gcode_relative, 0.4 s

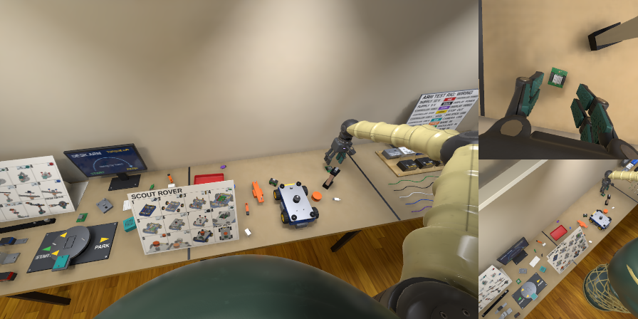R 767 -689 853, -1 1 -100, 5 100 1, 62. Base. Camera 129 -17 1673, 66 -12 -74, -18 -98 0

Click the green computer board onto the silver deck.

G91 G1 X-0.2 Y0.6 Z-18.0
